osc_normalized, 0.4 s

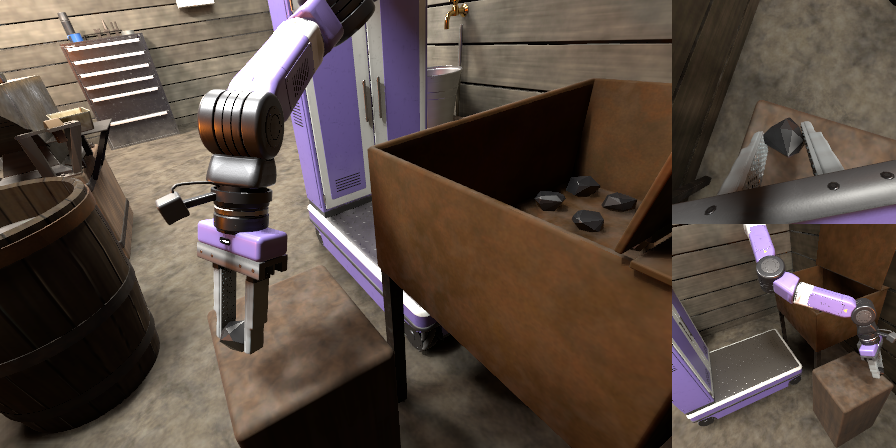R 507 -651 76, 19 -33 -93, -87 -50 0, 42. Camera 852 -635 406, -79 32 -51, 45 88 -13

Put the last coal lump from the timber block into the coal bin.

[0.002, 0.013, 0.104, 0.001, 0.000, -0.007, 0.42]
